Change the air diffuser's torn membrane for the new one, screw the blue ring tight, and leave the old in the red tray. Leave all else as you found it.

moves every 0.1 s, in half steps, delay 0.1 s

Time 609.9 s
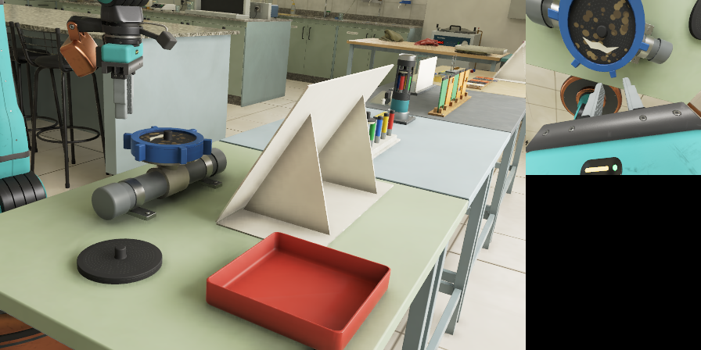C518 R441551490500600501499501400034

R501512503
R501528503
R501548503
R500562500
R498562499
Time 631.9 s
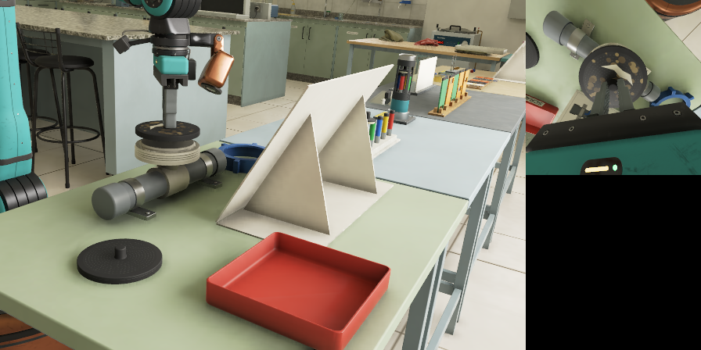C518 R462555491500600500470500595016

hold
hold
hold
R498490484
R499484462
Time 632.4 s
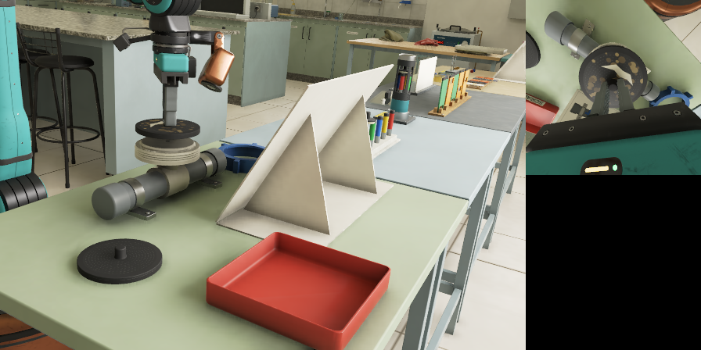C518 R462554491500600500470500595016

R501484426
R503488395
R506494370
R506496359
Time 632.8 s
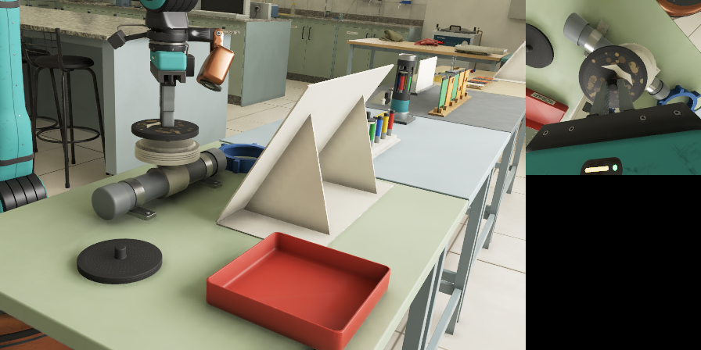C518 R463552479500600500470500595016

R506498353
R505496350
R506498348
R508498349
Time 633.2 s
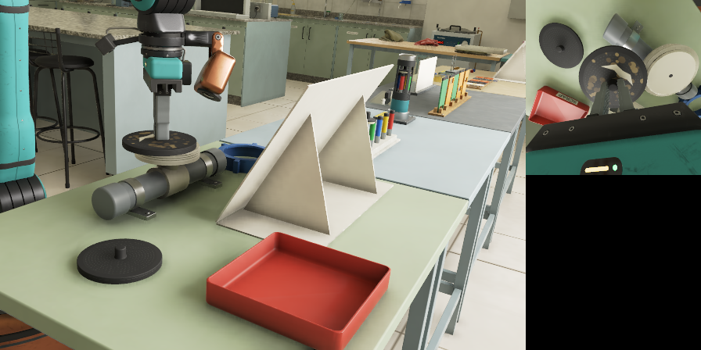C518 R464551459500600501470500595016

R518498351
R529498356
R544498360
R559498366
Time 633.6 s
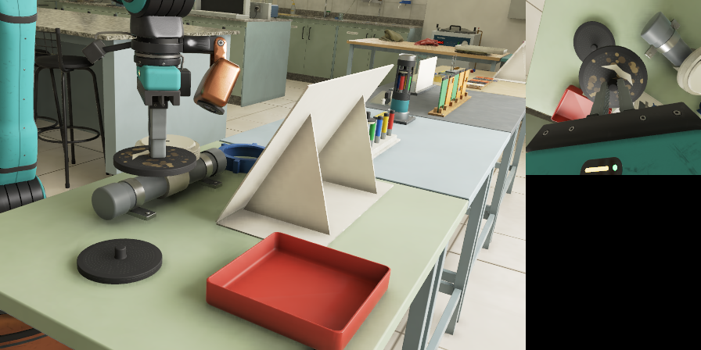C518 R468551432500600501470500595016

R579498381
R596498397
R615498423
R631498447
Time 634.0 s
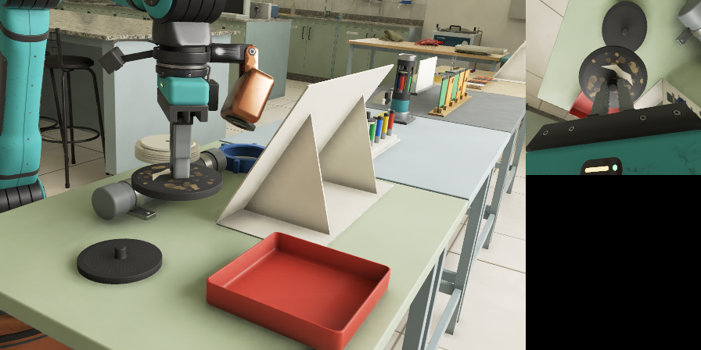C518 R480551414500600500470500595016

R640502466
R644506479
R640524483
R632544487
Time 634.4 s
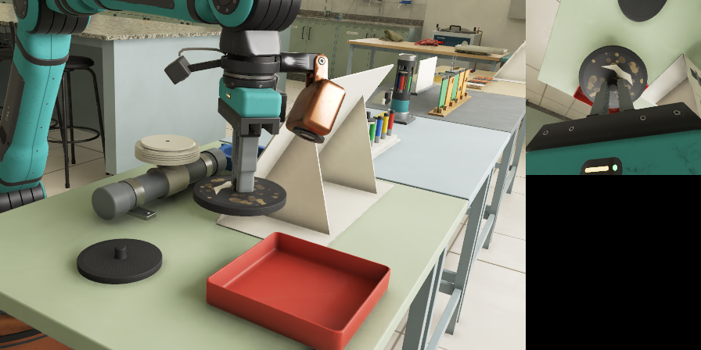C518 R502552407500600500470500595016

R613572490
R590590493
R560588497
R532574501
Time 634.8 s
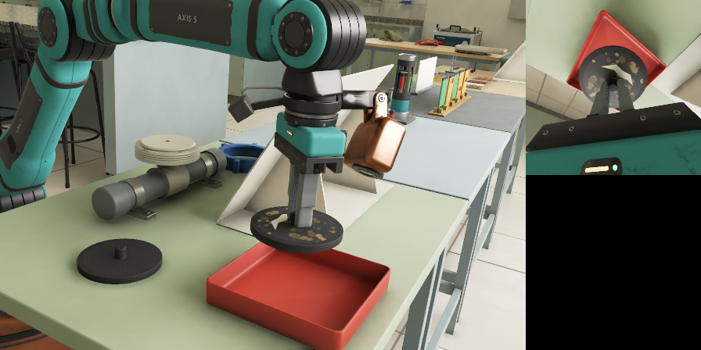C518 R519563405500600500470500595016

R516548504
R507528503
hold
R501504503
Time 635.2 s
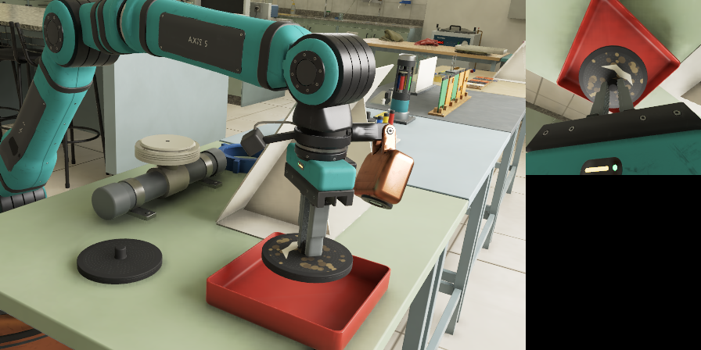C518 R522571405500600500470500595016

hold
hold
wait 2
R498514504
R498532504
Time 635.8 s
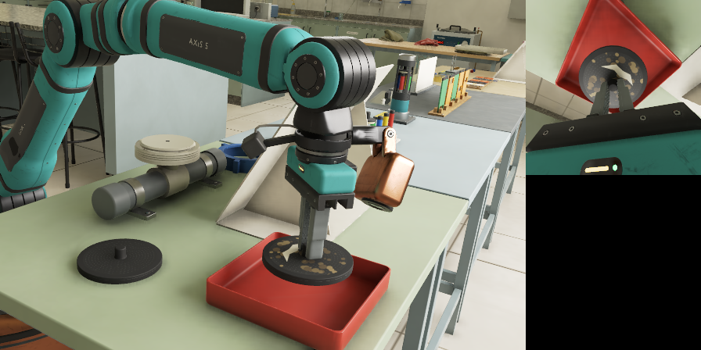C518 R523572405500600500470500595016

R498554504
R498564504
R498558504
R501542503
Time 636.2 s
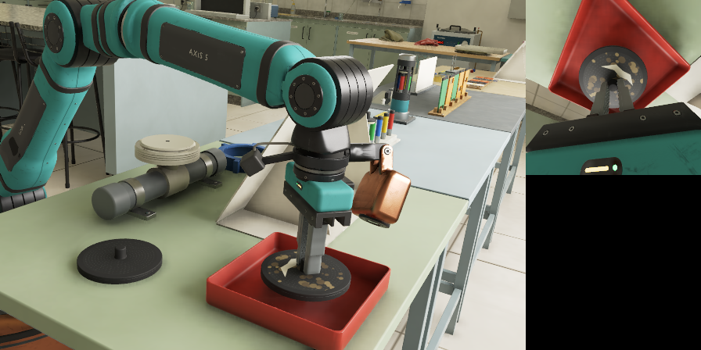C518 R522579406500600500470500595016

R501524503
hold
hold
hold
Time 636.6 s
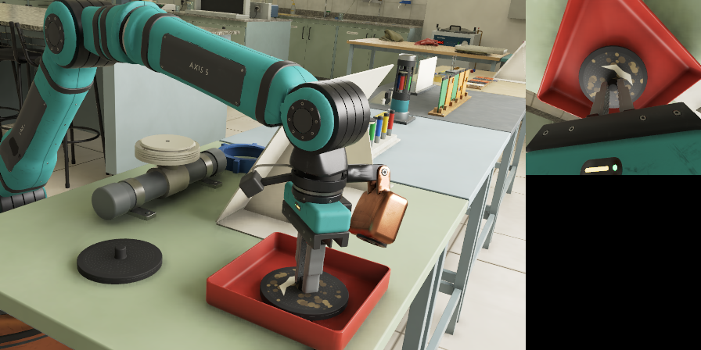C518 R523585406500600500470500595016

R499500502500500500526
hold
hold
hold
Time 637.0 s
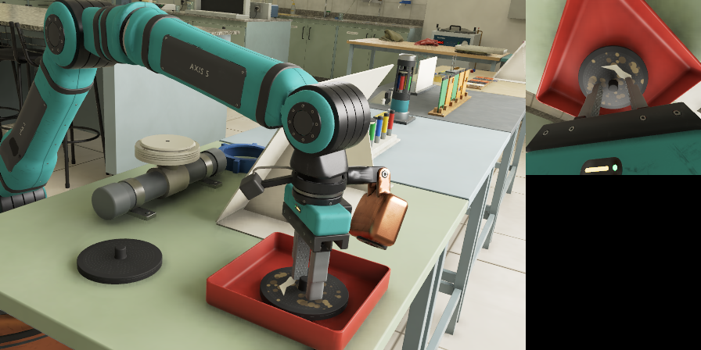C518 R523586406500600500470500595042

R498492504
R498474506
R493452506
R469434506
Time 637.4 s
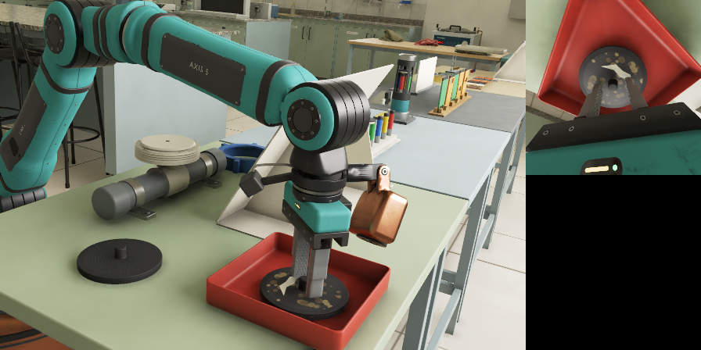C518 R523584406500600500470500595042

R440432507
R404446511
R377466517
R361484521
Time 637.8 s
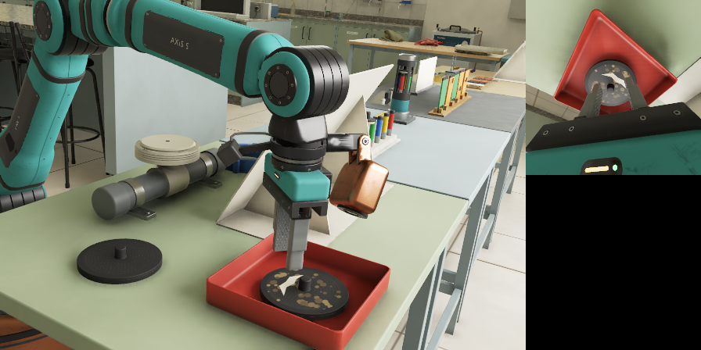C518 R513575407500600500470500595042

R353494524
R353500529
R355504534
R357504539
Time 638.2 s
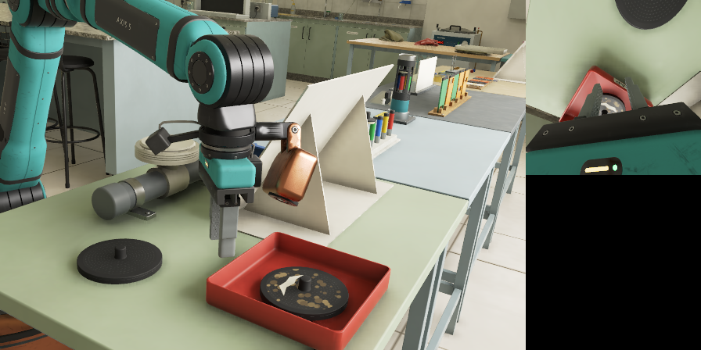C518 R493574409501600500470500595042

R358502542
R363502546
R374504546
R398504541
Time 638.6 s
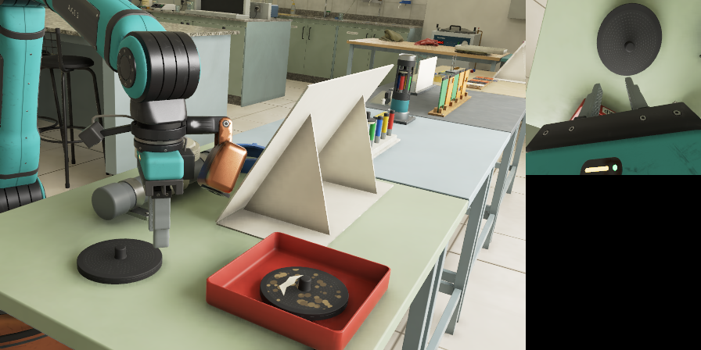C518 R469575416501600500470500595042

R425504533
R453502523
R472500514
hold
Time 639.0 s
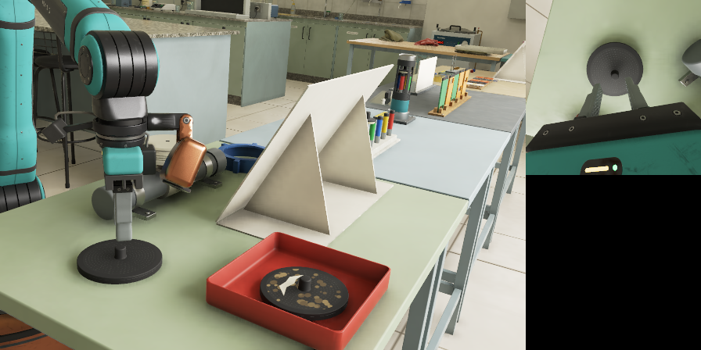C518 R457576421500600500470500595042

hold
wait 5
R500496504
hold
hold
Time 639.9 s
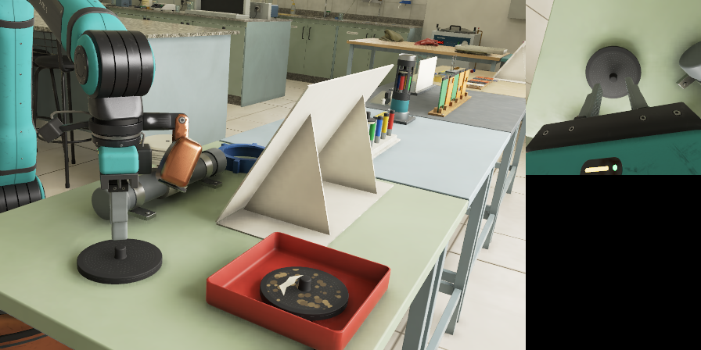C518 R456576421500600500470500595042

hold
R499498502
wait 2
R502516501
R502534501
R502550501
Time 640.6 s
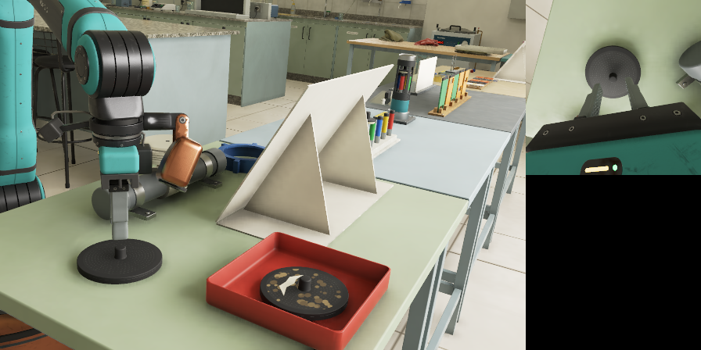C518 R456577421500600500470500595042

R501552503
R501536503
hold
R499506502
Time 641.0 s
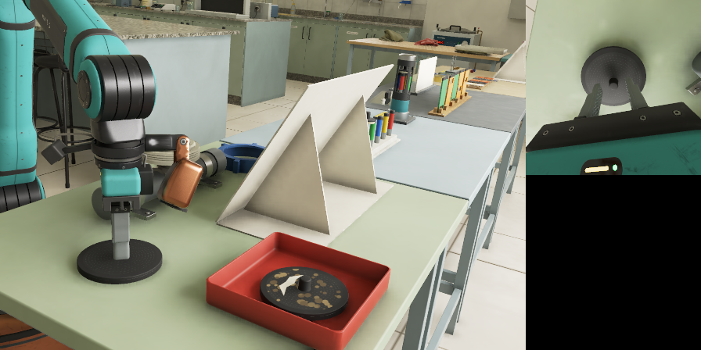C518 R456585421500600500470500595042

R499500502500500500491
R499500502
hold
hold
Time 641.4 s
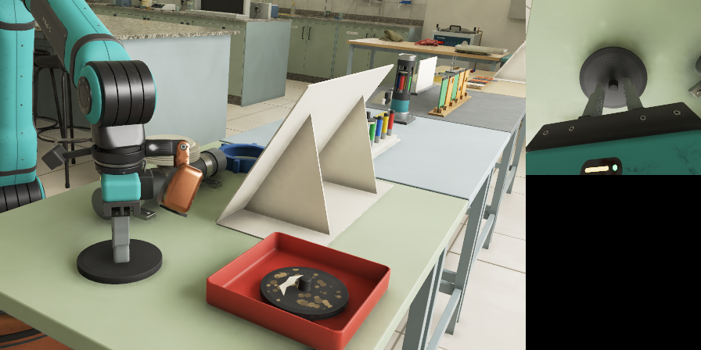C518 R456586421500600500470500595033

R501498503498500499467
hold
hold
hold
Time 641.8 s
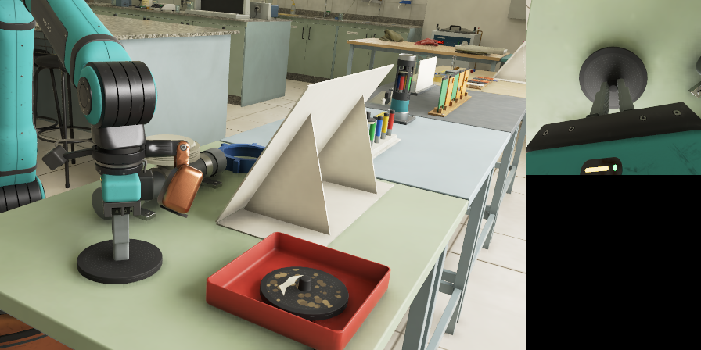C518 R457586421500600500470500595016

R499496502
R499488502
R499476502
R499464502
R498458504
R498466504
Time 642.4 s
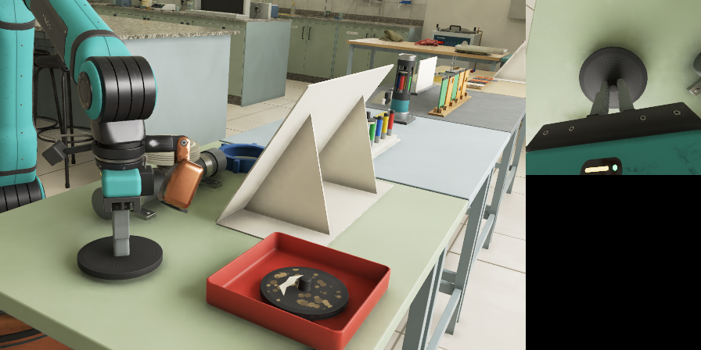C518 R457584421500600500470500595016

hold
hold
hold
hold
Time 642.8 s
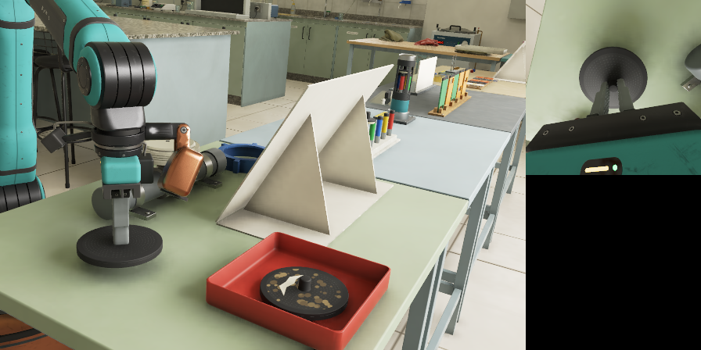C518 R457580421500600500470500595016

R501478503
R501454507
R502420516
R501396529
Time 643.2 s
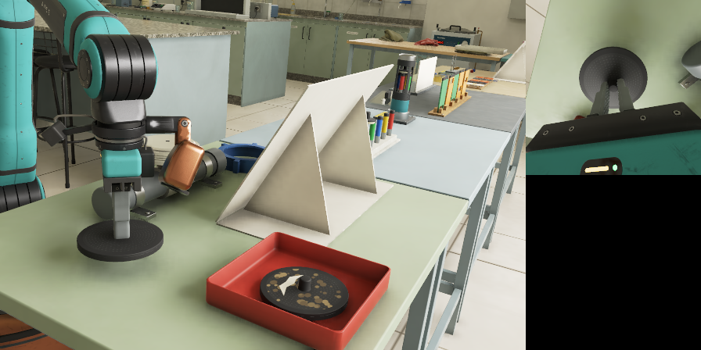C518 R457576422500600500470500595016

R502386551
R503388575
R506408603
R510432624
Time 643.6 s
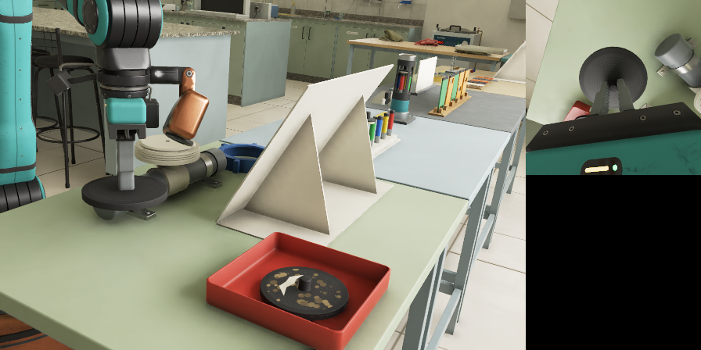C518 R457562428500600499470501595016

R511458637
R512478644
R513488647
R513494647
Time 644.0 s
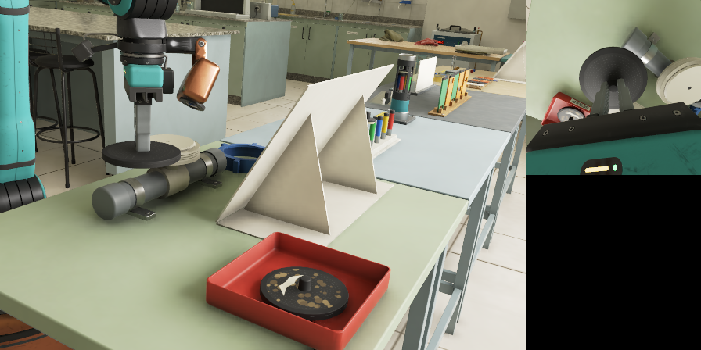C518 R459553450500600499470501595016

R513496647
R512496644
R511498642
R509502632
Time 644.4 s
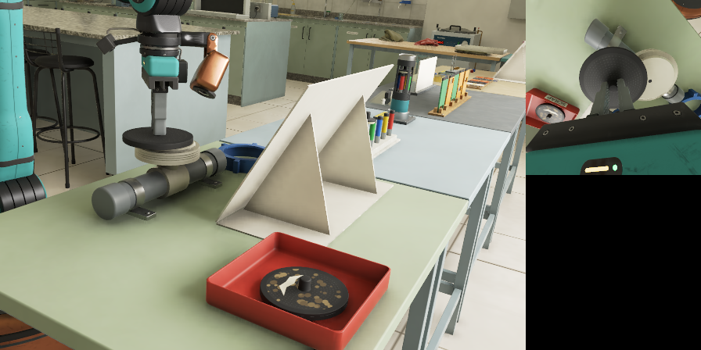C518 R461553470500600499470501595016

R505510605
R503516575
R501518544
R501514522
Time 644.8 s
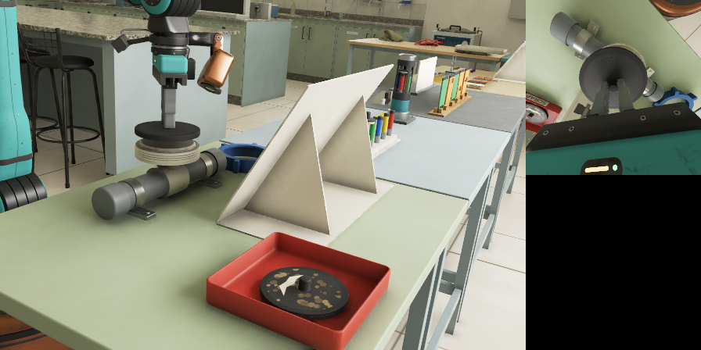C518 R462554489500600499470501595016

hold
R498502504
hold
hold
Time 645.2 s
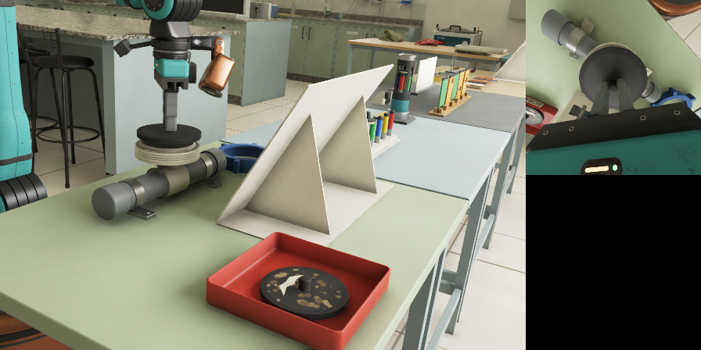C518 R463556491500600500470500595016

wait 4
R498498499
hold
hold
hold
R496508498
R496516498
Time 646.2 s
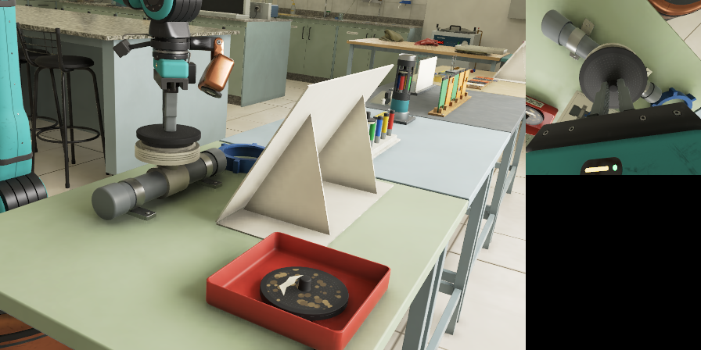C518 R462556490500600500470500595016

R496524498
R498522499
R498516499
hold
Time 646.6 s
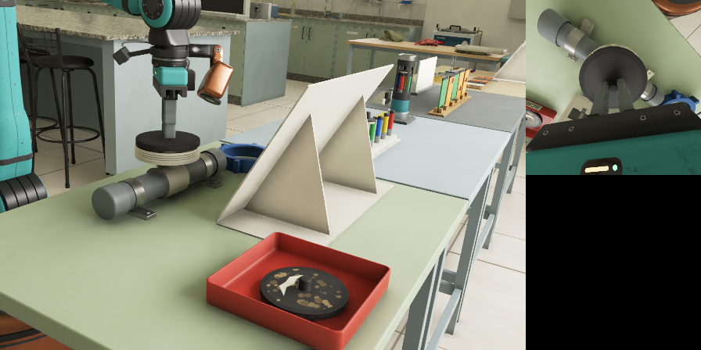C518 R462559490500600500470500595016

hold
hold
R497504501500500500526
hold
hold
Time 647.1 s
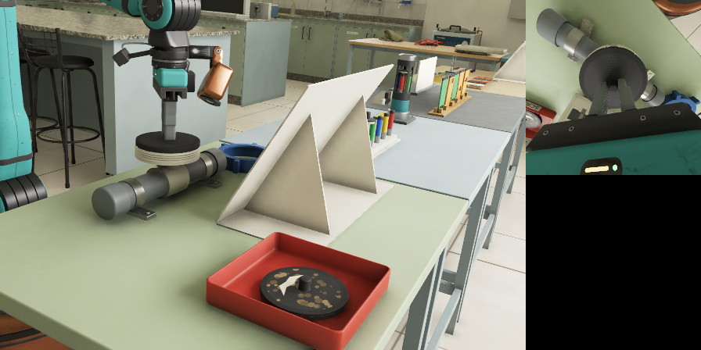C518 R462560490500600500470500595030

hold
R499484502
R501462503
R507448520500486500500
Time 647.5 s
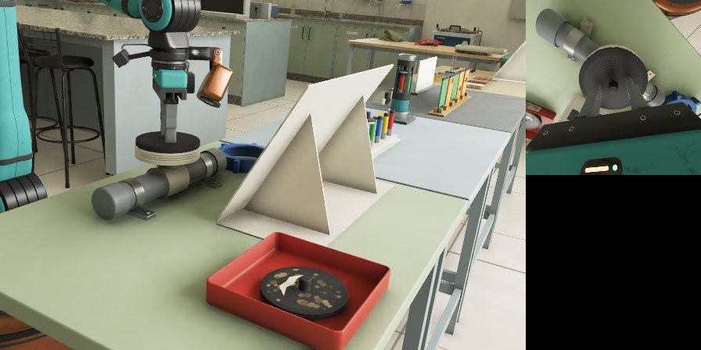C518 R462560490500600500470500595042

R516448550500460500500
R526462583500432500503
R534476608500412500500
R536490620500402500497
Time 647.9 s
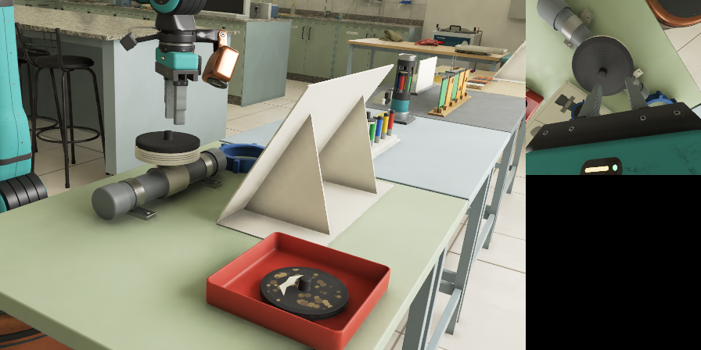C518 R465553498500600499450501586045

R535496626502398501500
R535498626502396501500
R535500626503396499500
R535500626503394499500
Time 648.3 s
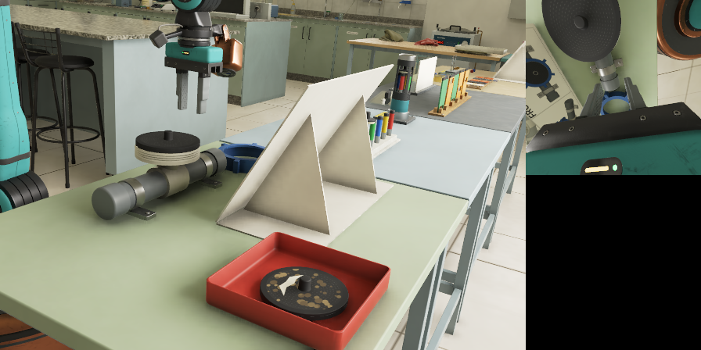C518 R471552517500600499412500547039

R533500627503394499500
R533502627502394501497
R535506626502396501500
R538520625502396501500
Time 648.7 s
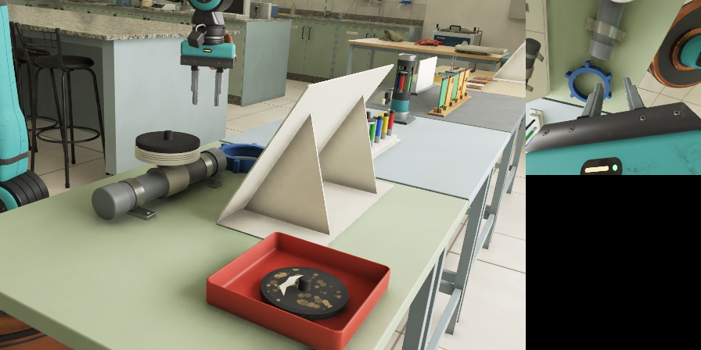C518 R476552537500600500400500492036

R538540625503398499500
R534564614503408499500
R526588596503426499500
R517594566500448500503
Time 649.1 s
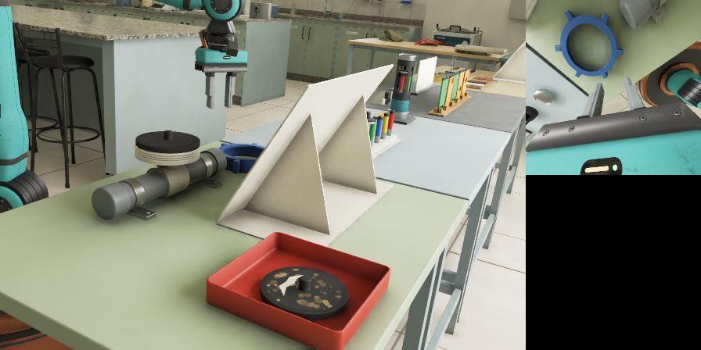C518 R481557553500600500415500447036

R510584539500468500500
R503562519500484500495
R499540506
R500522500503498499500
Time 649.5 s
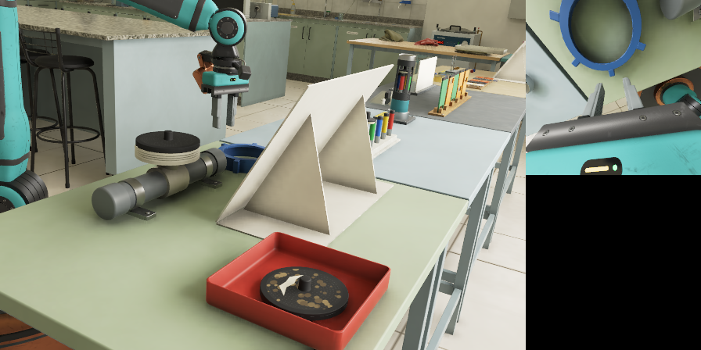C518 R484572562500600500430499429034

hold
hold
hold
hold
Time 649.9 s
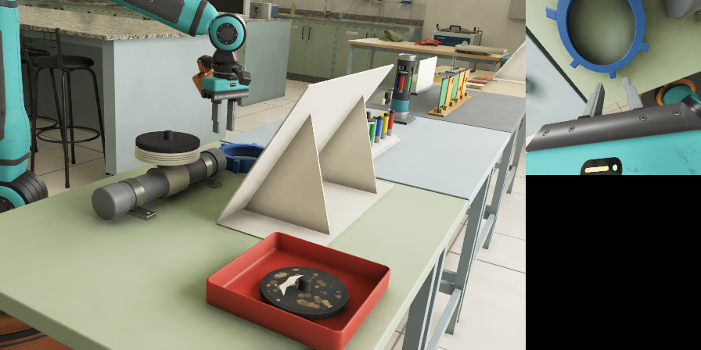C518 R484574562500600501430500428034

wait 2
R500512500
R502528501
R502548501500502500500
R500558500
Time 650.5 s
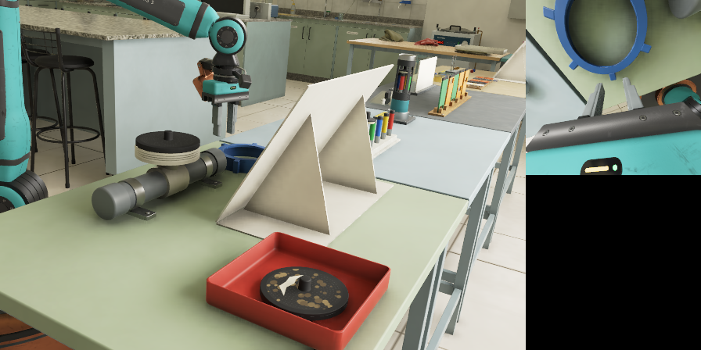C518 R484577562500600501430500428034

R498556499
R496546500
R498530499
hold
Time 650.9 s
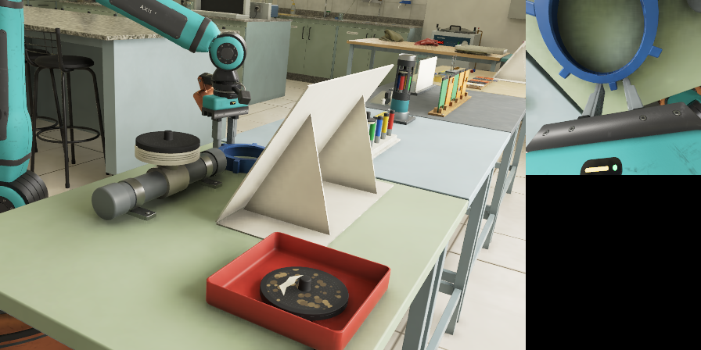C518 R484585562500600501430500429034

R498504499
R498500499500500500491
hold
hold
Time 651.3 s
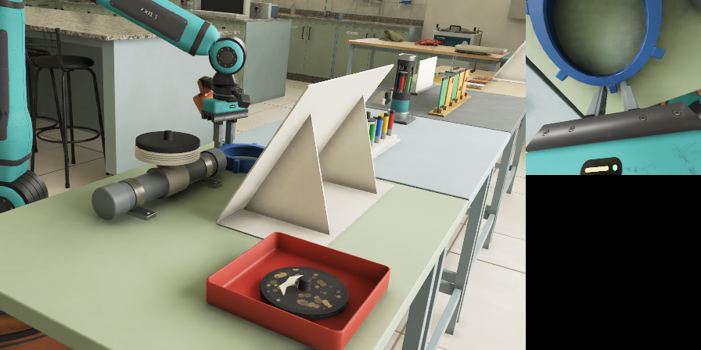C518 R484587562500600501430500429025

hold
R497498501500500500475
hold
hold
R498498499
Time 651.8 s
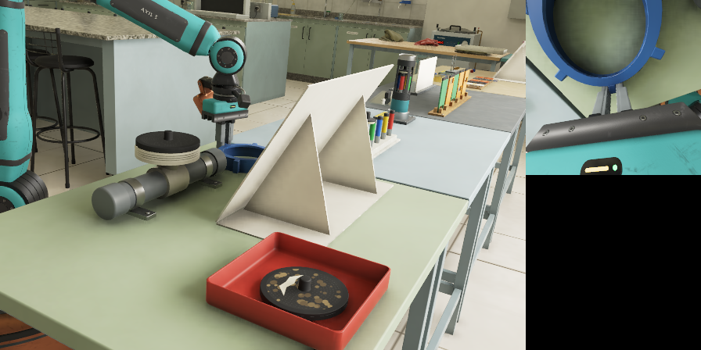C518 R484587562500600501430500429011

R498496499
R498486499
R498474499
R499458497
R499452497
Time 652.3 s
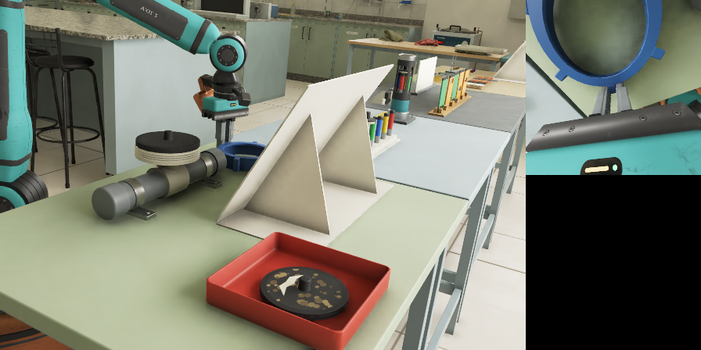C518 R485585562499600501430500429011

R499460497
R498474499
hold
hold
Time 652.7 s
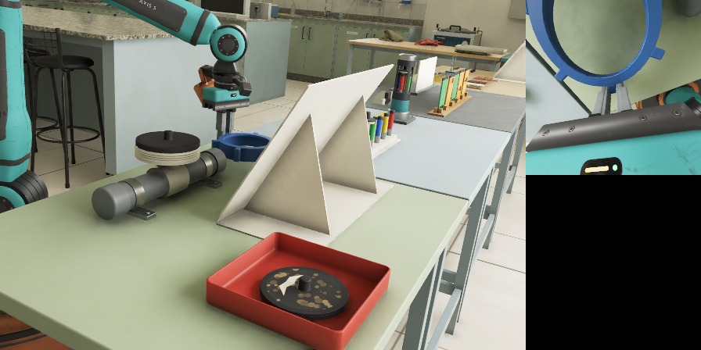C518 R485580561499600501430500429011

hold
R498496499499500497500
hold
hold
R496476498
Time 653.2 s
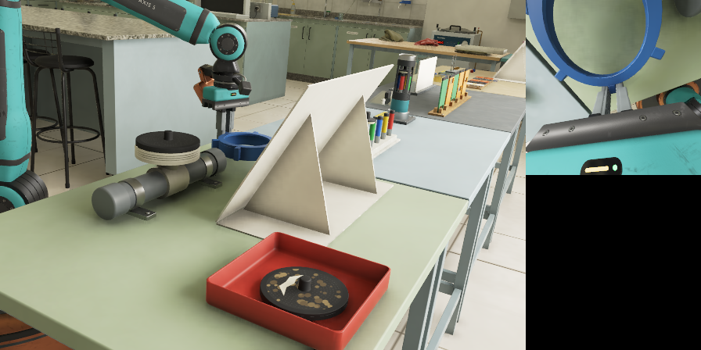C518 R485579562500600501430500429011

R495450496
R491414490
R486390481
R475380461
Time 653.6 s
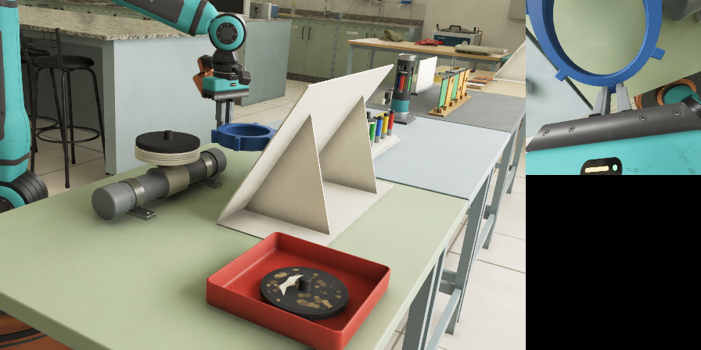C518 R484572561500600501430501429011

R464384441
R447406416499500502500
R434432400
R422458386
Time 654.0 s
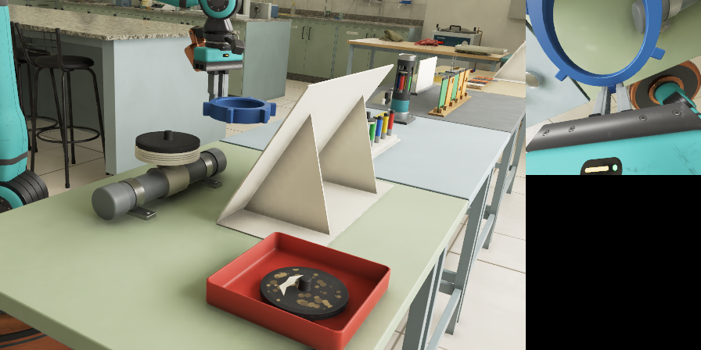C518 R478555551500600501430501429011

R415476379
R414490376
R415496377499500502500
R417500378
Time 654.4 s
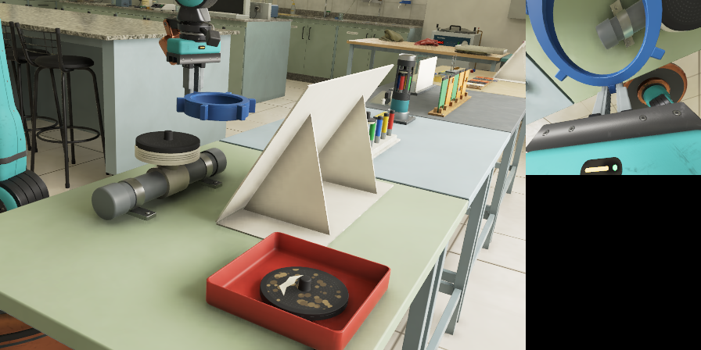C518 R466551533500600501430501429011

R418502376
R421504379
R427508386
R441516414
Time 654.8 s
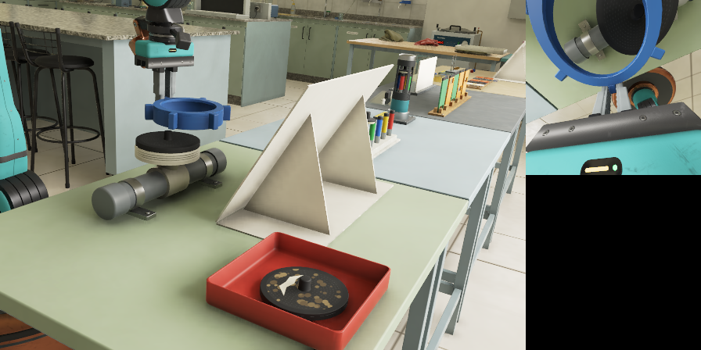C518 R455551516499600502430501429011

R459526443
R478526471
R490520487
R495510496500500500500
